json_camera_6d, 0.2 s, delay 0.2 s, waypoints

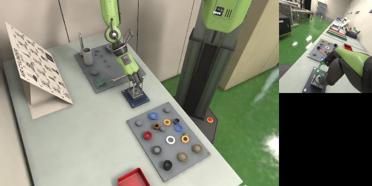R -17 -73 1030, 17 52 84, 45 71 -54, 46, tips 15 16 124, 24 77 125, 6 76 125, -10 40 63. Base. Camera 881, 3 -64 -77
{"arm": {"position": [-0.017, -0.073, 1.030], "rotation": [0.874, -0.474, 0.112, 0.455, 0.711, -0.536], "gripper": 0.046, "thumb": [0.015, 0.016, 0.124], "index": [0.024, 0.077, 0.125], "middle": [0.006, 0.076, 0.125], "ring": [-0.010, 0.040, 0.063]}, "base": [0.000, 0.000, 0.000]}

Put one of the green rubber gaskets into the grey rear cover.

{"arm": {"position": [-0.017, -0.073, 1.030], "rotation": [0.874, -0.474, 0.112, 0.455, 0.711, -0.536], "gripper": 0.054, "thumb": [0.015, 0.011, 0.124], "index": [0.024, 0.082, 0.126], "middle": [0.006, 0.081, 0.125], "ring": [-0.010, 0.040, 0.063]}, "base": [0.000, 0.000, 0.001]}
